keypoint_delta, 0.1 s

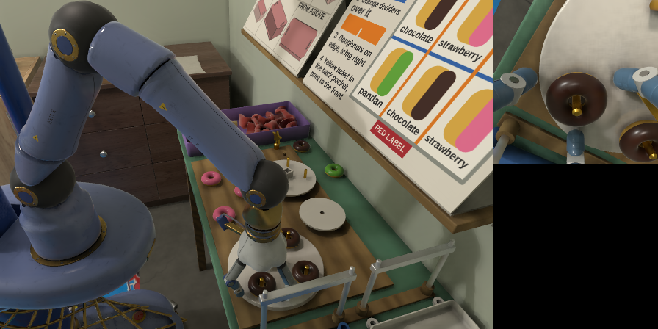R 30 577 400, 1 100 2, 91 -2 41, 74, tips 0 -45 146, 39 23 146, -39 22 146. Base. Camera 619, 0 59 81, 100 0 0

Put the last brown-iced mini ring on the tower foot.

R500500500496500498504500502t500499500i502501500m497501500
